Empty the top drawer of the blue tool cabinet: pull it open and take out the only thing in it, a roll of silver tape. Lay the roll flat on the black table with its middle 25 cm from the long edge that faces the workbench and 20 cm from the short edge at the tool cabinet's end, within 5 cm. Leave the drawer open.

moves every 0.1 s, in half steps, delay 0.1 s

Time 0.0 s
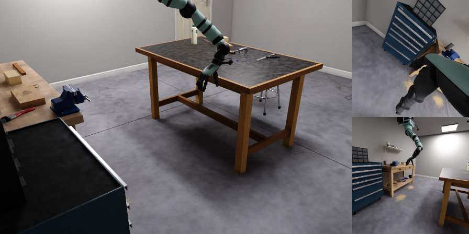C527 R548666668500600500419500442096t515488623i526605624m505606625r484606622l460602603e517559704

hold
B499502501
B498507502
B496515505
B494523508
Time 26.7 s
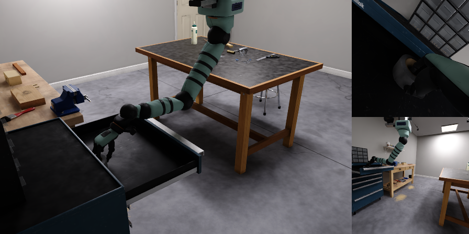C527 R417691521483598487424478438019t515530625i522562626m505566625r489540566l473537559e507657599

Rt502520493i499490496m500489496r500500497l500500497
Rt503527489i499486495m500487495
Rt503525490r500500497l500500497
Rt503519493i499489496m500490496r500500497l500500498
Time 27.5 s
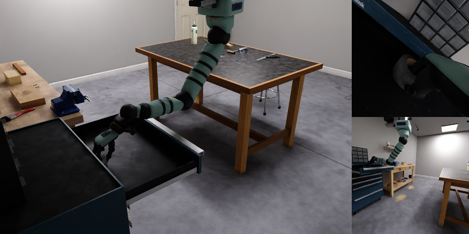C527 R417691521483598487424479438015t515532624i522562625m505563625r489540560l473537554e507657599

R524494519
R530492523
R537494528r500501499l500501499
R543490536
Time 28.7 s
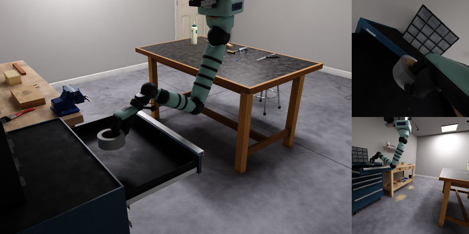C527 R436667536475595480426468440014t515533624i522562625m505562625r488543556l472540551e522669611

R502476499
R500492500
hold
hold
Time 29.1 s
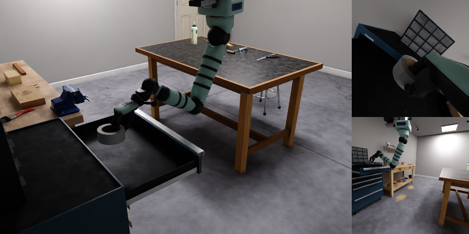C527 R437663537474594479427466441014t515533624i522562625m505562625r488543556l472540551e521669610

hold
hold
R500498500499500503500 B499500499
B495499495
B489499489
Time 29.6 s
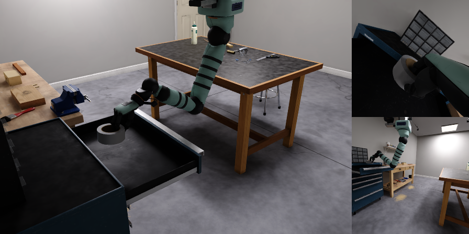C527 R436663537473594479427466441014t515533624i522562625m505562625r488543556l472540551e521669611

B484499482
B478499476
B473499471
B468499466
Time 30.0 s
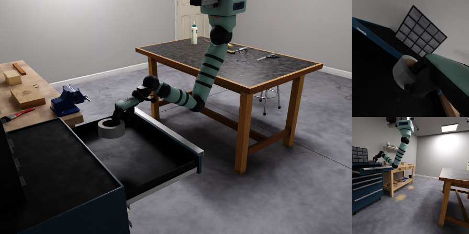C527 R435663551472594480423466446014t515533624i522562625m505562625r488543556l472540551e524669618

B463499461
B458499456
B454499451
B450499446
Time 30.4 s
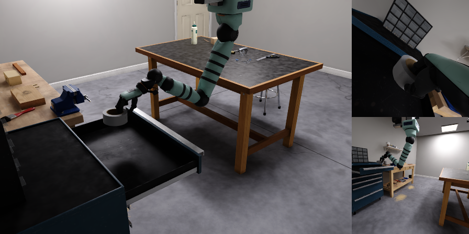C527 R435663581470594484417466456014t515533624i522562625m505562625r488543556l472540551e531669635

B446499442
B443500439
Rt503527489i499483494 B439500436
B436500433
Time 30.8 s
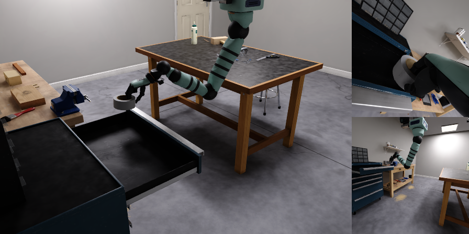C527 R442663623467594490410466472014t515533624i522562625m505562625r488543556l472540551e546669658

B434500429
B433500427
B431500426
B429500425
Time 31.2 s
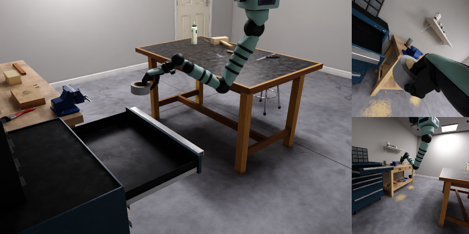C527 R460663672466594497406466492014t514533624i522561626m505562625r488543556l472540551e569669682

B428501424
B428501423
B428500423
B429500424
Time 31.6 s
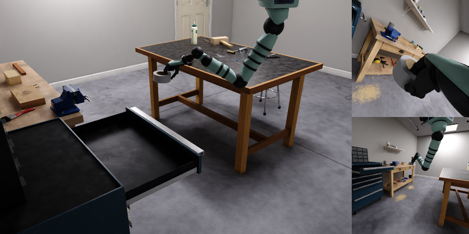C527 R492663717466594505407466515014t514533624i522561626m505562625r488543556l472540551e600669702

B430500425
B431500426
B433500428
B435500431
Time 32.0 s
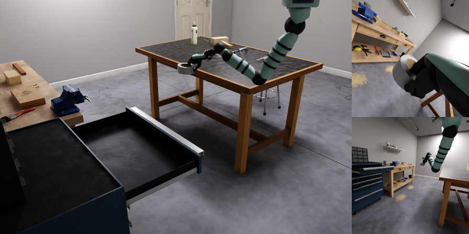C527 R532663754468594513413466536014t514533624i522561625m505562625r488543556l472540551e634669714

B437500434
B441500437
B444500440
B448499444
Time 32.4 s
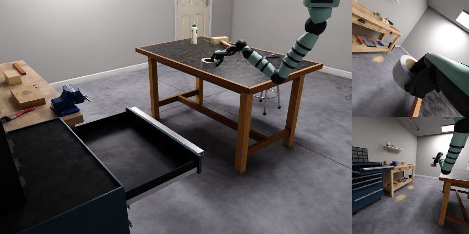C527 R574663777472594519422466553013t514533624i522561625m505562625r488543556l472540551e665669717

R501498502500500500500 B452499448
R499498503 B456499453
B460499457
B465499462
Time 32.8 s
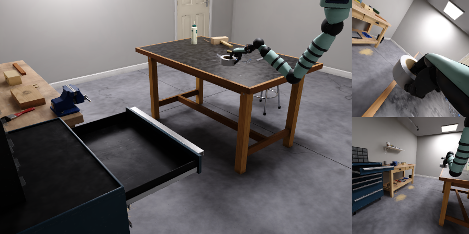C527 R608663789475594523432466565013t514533624i522561625m505562625r488543556l472540551e690669716

B470499468
Rt505526489i499484493m500485493 B475499474
B480499479
B486499485
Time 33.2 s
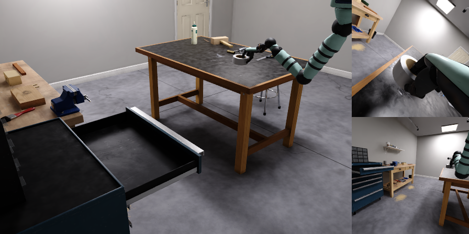C527 R630663794478594525438466571013t515533624i522561625m505562625r488543556l472540551e706669712

B492499491
hold
hold
hold
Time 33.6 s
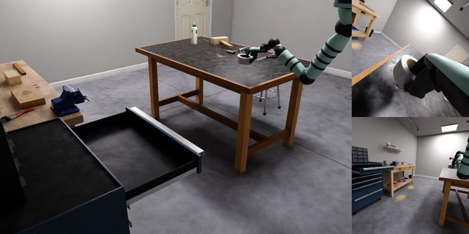C527 R635663795478594526440466572013t516533624i522561625m505561625r488543556l472540551e710669711

hold
Rt502527489m500487493
hold
hold
R512508510501504502500
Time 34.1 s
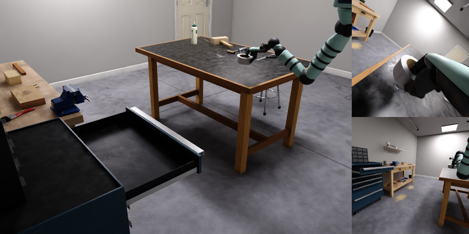C527 R635663795478594526440466572013t515533624i522561625m505561625r488543556l472540551e710669711

R525520523503506501500
R543534536504510503500
R554544544504512503500
R554550544501512502500
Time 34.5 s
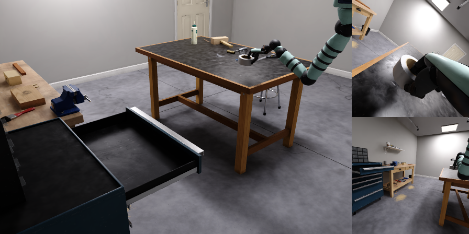C527 R641668800479593528444465575013t515533624i522561625m505562625r488543556l472540551e714670710

R548550540500512500500
R534552532495510496500
R522550520492506493500
R508542512490502494500
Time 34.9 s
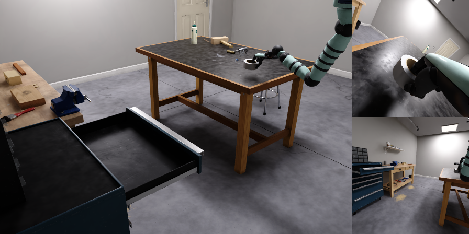C527 R651680808482594528450467580013t515533624i522561625m505561625r488543556l472540551e718672709

R500536504491500496500
R499530503495500496500
R500522500
R499516498498500501500
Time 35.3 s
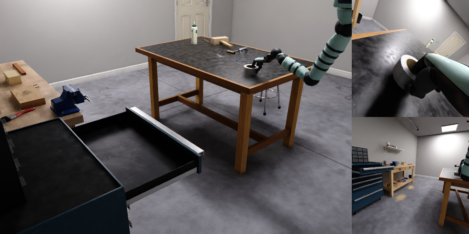C527 R652689810486597522449474582013t515533624i522561625m505561625r488543556l472540551e718671711

R499512498498500501500
hold
hold
hold
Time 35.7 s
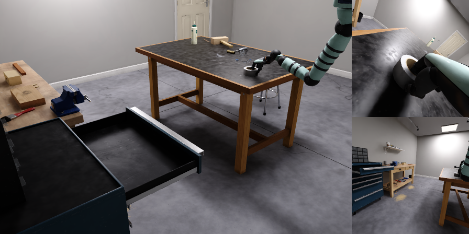C527 R652691809487597521449475582013t515533624i522561625m505561625r488543556l472540551e718671710

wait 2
R501502502t501514496i499492497m500493497
R501504502t500501500i500499500m500499500
Rt500499500i500501500m500501500
hold
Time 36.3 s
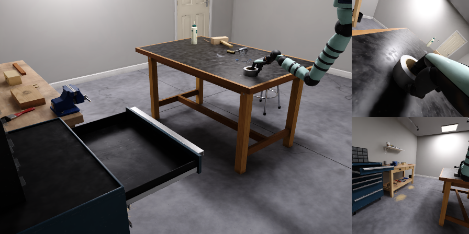C527 R652692809486597521449475582016t514531624i522562625m505562625r488543556l472540551e718671710

R500502500t500500499i500501500m500501500
R500500500
R501486497503500501500t500496500i500505500m500505500
R501470497505500502500t500491501i501510500m500508500r500498505l500499504
R504456495507500505500t501488501i501513500m500511500r500497506
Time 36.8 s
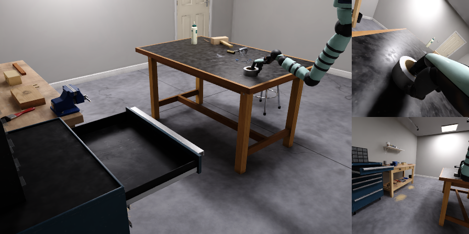C527 R653690809486596523449473582023t514528624i522566625m505566625r488543556l472540551e718671710

R505442493510500506500t501489500i501511500m500511500r500498508l500499504
R511428486513500507500t500493500m500507500l500499504
R512418480511500508500i500502500m500503500r500500504l500499504
R516416474511500508500l500499503
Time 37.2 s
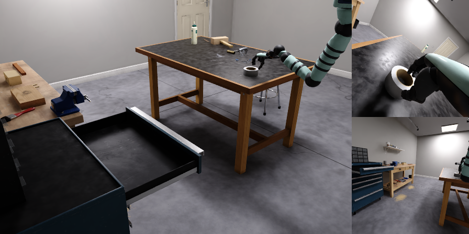C527 R654675807481593531451464579047t515516624i523578625m505578625r489540564l473538557e719672708

R514422470510500506500
R513440473507500505500
R513456482505500502500l500500501
R509478491503500501500
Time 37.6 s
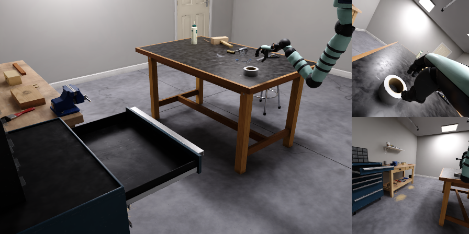C527 R657660802477590537453456577048t515515624i523578625m505578625r489540566l473538559e720673707

hold
hold
hold
hold
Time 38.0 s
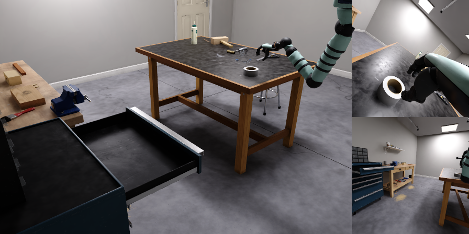C527 R658658801477590538453456576048t515515624i523578625m505578625r489540566l473538560e721673706

hold
hold
hold
hold
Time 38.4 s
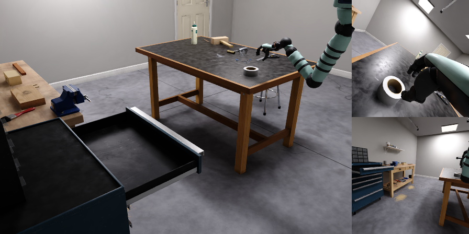C527 R658658801477590538453456576048t515515624i523578625m505578625r489540566l473538560e721673706

hold
